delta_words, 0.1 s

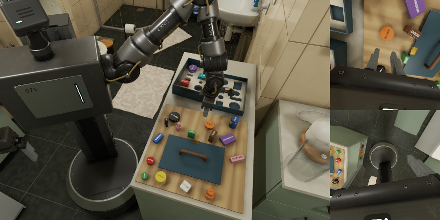R -424 537 263, 0 100 0, -96 0 -28, 110. L 195 753 625, 0 100 1, -33 1 -94, 29. Camera 868, 0 77 64, 100 0 0

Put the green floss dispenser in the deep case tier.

R near 1 tipaway 0 L left 27 down 2 near 38 tipaway 0
